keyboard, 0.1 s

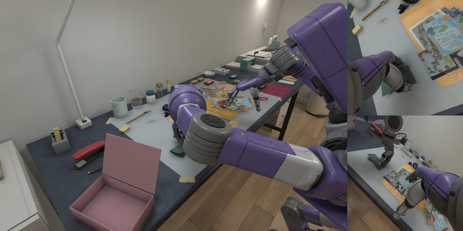R 280 364 681, 1 100 0, -87 1 50, 96, tips 15 -12 123, 21 106 124, 4 106 125, -13 107 122. L 58 492 636, 45 85 -29, 63 -53 -57, 48, tips 15 -18 125, 21 -81 126, 4 -81 126, -13 -80 122. Camera 526, -2 51 86, 100 4 0

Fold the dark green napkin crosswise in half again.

L> a2 r9 s1 i1 q2 j1 z40 thumb 0 4 0 index 0 -2 0 middle 0 -5 -1 ring 0 -4 0
